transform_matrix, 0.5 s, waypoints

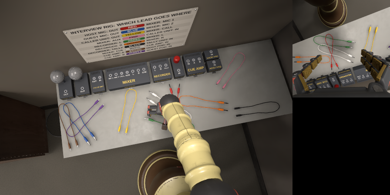R 477 147 225, 0 0 -100, 0 100 0, 132. Base. Camera 327 219 1294, 21 3 -98, 11 -99 -1
matrix: -1.000 0.000 -0.002 0.477 0.000 1.000 -0.002 0.147 0.002 -0.002 -1.000 0.225; gripper: 0.132
base: 0.000 0.000 0.000

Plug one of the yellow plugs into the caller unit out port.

matrix: -1.000 0.000 -0.003 0.476 0.000 1.000 -0.001 0.146 0.003 -0.001 -1.000 0.150
